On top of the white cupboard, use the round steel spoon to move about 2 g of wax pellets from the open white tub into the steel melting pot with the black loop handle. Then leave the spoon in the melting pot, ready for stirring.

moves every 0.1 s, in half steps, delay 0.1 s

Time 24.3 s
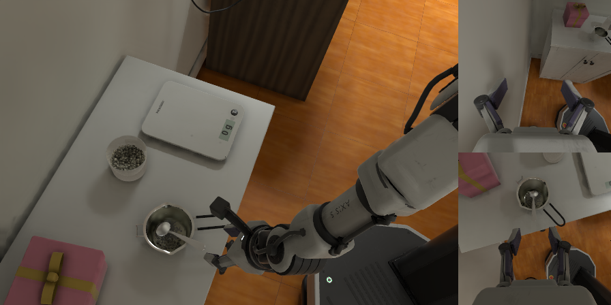C562 R518697304460587527554499584053e574580305 L579668178424562520522496597096e667571176

hold
hold
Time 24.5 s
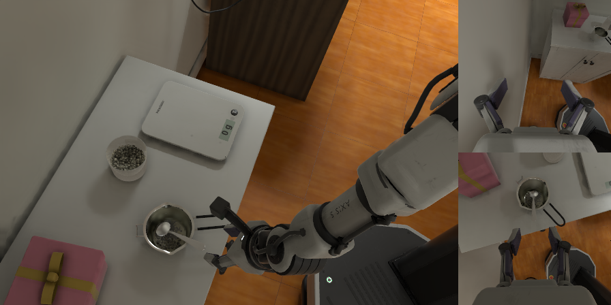C562 R518697304460587527554499584053e574580305 L579668178424562520522496597096e667571176

hold
hold
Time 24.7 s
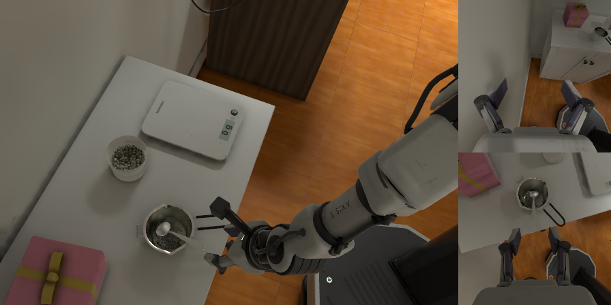C562 R518697304460587527554499584053e574580305 L579668178424562520522496597096e667571176

hold
hold
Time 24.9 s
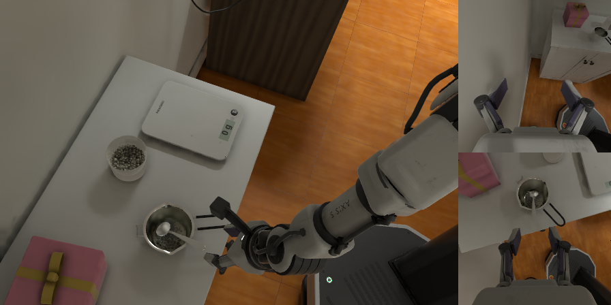C562 R518697304460587527554499584053e574580305 L579668178424562520522496597096e667571176

hold
hold
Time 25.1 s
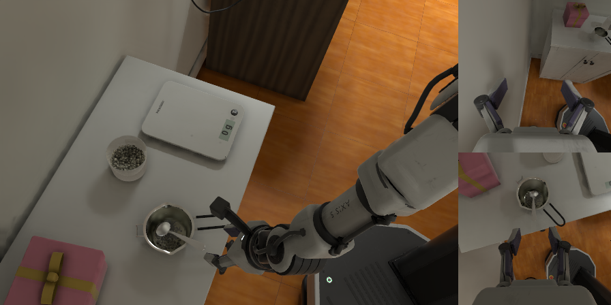C562 R518697304460587527554499584053e574580305 L579668178424562520522496597096e667571176

done
